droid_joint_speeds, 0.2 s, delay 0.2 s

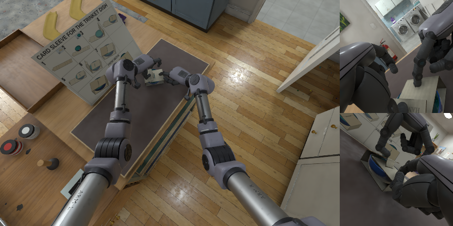R joints 30 -8 67 44 -53 -59, 672 -46 23, 32 35 -88, 60 64 47, 0, tips 33 78 94, 26 108 122, 5 40 64, -11 38 59, -27 36 54. L joints 42 -10 56 40 -56 -55, 714 31 71, 27 -32 -91, -60 68 -42, 33, tips 16 -13 111, 24 -80 112, 5 -43 74, -11 -40 66, -27 -38 60. Torso joints 480. Base. Camera 216 -5 727, 36 -3 -93, -9 -100 0

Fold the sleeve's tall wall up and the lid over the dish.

[-0.01, -0.01, 0.01, -0.02, 0.00, 0.01, 1.00, 0.000, 0.000, 0.000, 0.000, 0.000, 0.000, 0.000, 0.000, 0.000, 0.000, 0.000, 0.000, 0.000, 0.000, 0.000, 0.00, -0.01, -0.01, 0.00, 0.01, -0.01, 0.65, -0.002, 0.005, -0.001, 0.000, 0.000, 0.000, 0.000, 0.000, 0.000, 0.000, 0.000, 0.000, 0.000, 0.000, 0.000, 0.000, 0.000, 0.000, 0.00]
